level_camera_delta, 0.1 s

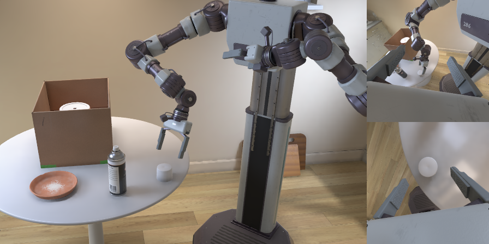R -34 792 1407, -26 91 -33, -79 0 62, 104. L 198 370 1289, -53 33 78, 83 40 39, 104. Camera 905, 1 42 91, 100 -3 0

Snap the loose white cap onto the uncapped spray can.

R495519495500500500493 L500500500
